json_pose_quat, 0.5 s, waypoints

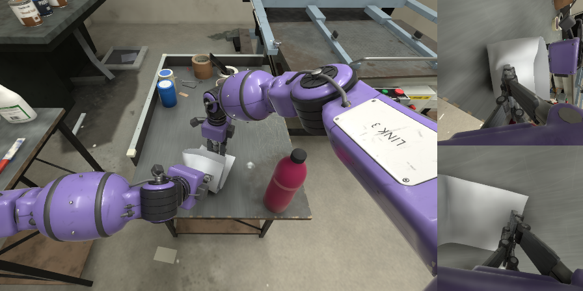R 652 14 737, -6 3 -100, 93 -37 -7, 0. L 500 57 817, 66 -25 -71, 66 -26 70, 0. Camera 168 0 1377, 63 0 -78, 1 -100 0
{"right": {"position": [0.652, 0.014, 0.737], "rotation": [0.029, -0.826, -0.563, 0.019], "gripper": 0.000}, "left": {"position": [0.500, 0.057, 0.817], "rotation": [0.313, 0.763, 0.523, 0.216], "gripper": 0.000}}

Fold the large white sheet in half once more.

{"right": {"position": [0.665, 0.007, 0.751], "rotation": [0.028, -0.826, -0.563, 0.020]}, "left": {"position": [0.546, 0.042, 0.798], "rotation": [0.280, 0.768, 0.542, 0.196]}}
